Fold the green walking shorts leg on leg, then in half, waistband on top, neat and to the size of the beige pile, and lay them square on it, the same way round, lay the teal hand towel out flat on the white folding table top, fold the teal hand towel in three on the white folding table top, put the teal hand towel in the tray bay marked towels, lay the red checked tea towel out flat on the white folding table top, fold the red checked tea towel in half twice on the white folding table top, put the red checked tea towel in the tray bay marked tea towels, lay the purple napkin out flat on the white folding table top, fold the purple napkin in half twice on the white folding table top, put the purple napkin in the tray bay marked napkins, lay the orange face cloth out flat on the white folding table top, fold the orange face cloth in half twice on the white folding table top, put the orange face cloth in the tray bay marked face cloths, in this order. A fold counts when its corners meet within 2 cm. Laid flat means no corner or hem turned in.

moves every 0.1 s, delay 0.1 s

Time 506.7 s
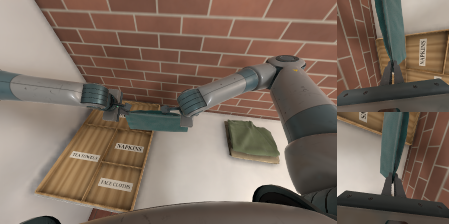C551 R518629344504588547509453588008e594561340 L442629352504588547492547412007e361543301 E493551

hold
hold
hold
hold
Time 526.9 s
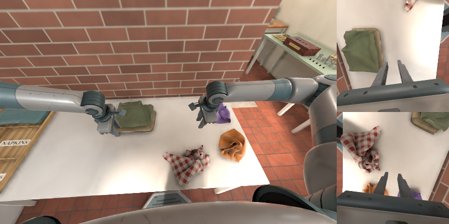C551 R541646345498599514489486598035e622567323 L429647333498599514511514402035e353548297 E493551

B482454491
B484458492
B486462493
B487467494
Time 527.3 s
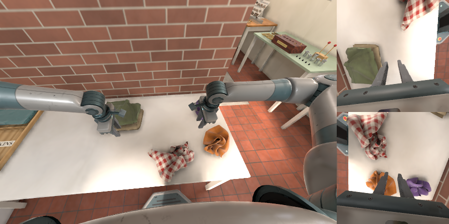C551 R541646345498599514489486598035e625567322 L429647333498599514511514402035e356548297 E493551

B489472495
B491477496
B493482497
B495487498
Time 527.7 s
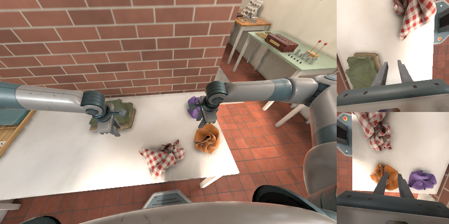C551 R541646345498599514489486598035e624567322 L429647333498599514511514402035e355548297 E493551

B497492498
hold
hold
hold
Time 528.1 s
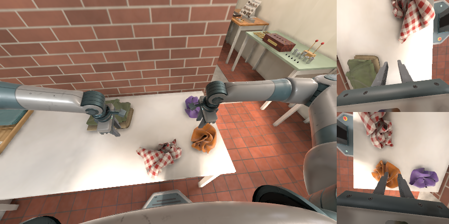C551 R541646345498599514489486598035e625567322 L429647333498599514511514402035e356548297 E493551

hold
hold
hold
R490505494 L510505495
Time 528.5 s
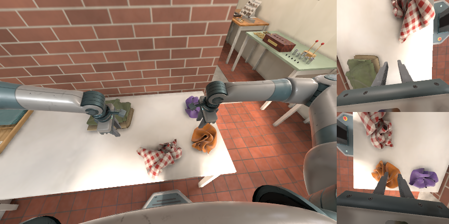C551 R542646345498599514489486598035e626567321 L430647333498599514511514402035e357548297 E493551

R478512488499500500500 L520512491499500500500
R462520481498500500500 L535520484498500500500
R451526476497500500500 L546524479497500500500
R444529471497501500500 L553526476497501499500
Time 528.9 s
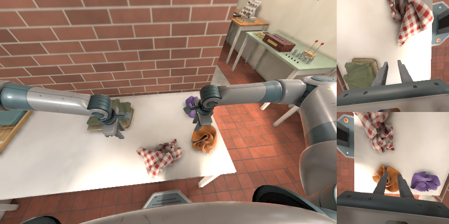C551 R535650342498599513489487599035e621570325 L436651330498599513511513401035e360551301 E493551

R441530468497501500500 L556526474497501499500e548528538
R441530467497501500500 L557527474497501499500
R442530468497500500500 L556526474
R450526472e444527514 L549523478498500499500
